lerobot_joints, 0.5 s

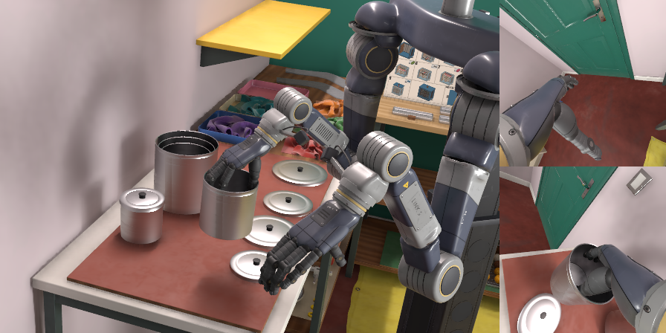R joints 11 4 -28 124 -4 -87 9, 425 -119 230, 7 3 -100, 99 12 7, 83, tips 12 10 127, 21 106 124, 4 108 124, -13 110 120, -27 104 102. L joints 33 27 -17 118 12 -107 2, 456 301 301, 0 0 -100, -98 -19 0, 96, tips 15 29 113, 21 -123 113, 4 -123 114, -13 -124 111, -29 -119 91. Torso joints 728. Base. Camera 896 1106 910, -34 -84 -42, -94 33 9
{"right_j1.pos": 11.4, "right_j2.pos": 4.0, "right_j3.pos": -27.7, "right_j4.pos": 124.0, "right_j5.pos": -4.2, "right_j6.pos": -86.6, "right_j7.pos": 9.2, "right_grip.pos": 86, "right_thumb_x.pos": 12.2, "right_thumb_y.pos": 9.6, "right_thumb_z.pos": 127.3, "right_index_x.pos": 20.7, "right_index_y.pos": 106.5, "right_index_z.pos": 123.8, "right_middle_x.pos": 4.3, "right_middle_y.pos": 108.5, "right_middle_z.pos": 124.2, "right_ring_x.pos": -12.8, "right_ring_y.pos": 109.8, "right_ring_z.pos": 119.8, "right_little_x.pos": -26.9, "right_little_y.pos": 104.1, "right_little_z.pos": 102.3, "left_j1.pos": 33.5, "left_j2.pos": 27.2, "left_j3.pos": -16.9, "left_j4.pos": 118.5, "left_j5.pos": 11.5, "left_j6.pos": -106.9, "left_j7.pos": 2.2, "left_grip.pos": 100, "left_thumb_x.pos": 14.9, "left_thumb_y.pos": 29.3, "left_thumb_z.pos": 113.0, "left_index_x.pos": 21.1, "left_index_y.pos": -122.7, "left_index_z.pos": 113.1, "left_middle_x.pos": 3.7, "left_middle_y.pos": -123.2, "left_middle_z.pos": 114.0, "left_ring_x.pos": -12.5, "left_ring_y.pos": -123.6, "left_ring_z.pos": 110.6, "left_little_x.pos": -28.8, "left_little_y.pos": -118.5, "left_little_z.pos": 90.9, "t1.pos": 728.3, "forward.pos": 0.0, "left.pos": 0.0, "turn_left.pos": 0.0}

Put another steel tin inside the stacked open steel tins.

{"right_j1.pos": 20.4, "right_j2.pos": 10.9, "right_j3.pos": -18.3, "right_j4.pos": 129.8, "right_j5.pos": 4.9, "right_j6.pos": -99.1, "right_j7.pos": 2.4, "right_grip.pos": 100, "right_thumb_x.pos": 21.4, "right_thumb_y.pos": -37.8, "right_thumb_z.pos": 108.5, "right_index_x.pos": 21.0, "right_index_y.pos": 109.7, "right_index_z.pos": 122.0, "right_middle_x.pos": 1.4, "right_middle_y.pos": 137.4, "right_middle_z.pos": 110.2, "right_ring_x.pos": -13.8, "right_ring_y.pos": 115.0, "right_ring_z.pos": 117.2, "right_little_x.pos": -32.0, "right_little_y.pos": 113.1, "right_little_z.pos": 94.3, "left_j1.pos": 33.5, "left_j2.pos": 27.2, "left_j3.pos": -16.9, "left_j4.pos": 118.5, "left_j5.pos": 11.5, "left_j6.pos": -106.9, "left_j7.pos": 2.2, "left_grip.pos": 100, "left_thumb_x.pos": 14.4, "left_thumb_y.pos": 29.5, "left_thumb_z.pos": 112.8, "left_index_x.pos": 21.1, "left_index_y.pos": -122.5, "left_index_z.pos": 113.2, "left_middle_x.pos": 3.7, "left_middle_y.pos": -123.2, "left_middle_z.pos": 113.9, "left_ring_x.pos": -12.5, "left_ring_y.pos": -123.4, "left_ring_z.pos": 110.7, "left_little_x.pos": -29.2, "left_little_y.pos": -119.8, "left_little_z.pos": 89.5, "t1.pos": 728.3, "forward.pos": -0.1, "left.pos": 0.0, "turn_left.pos": 0.0}
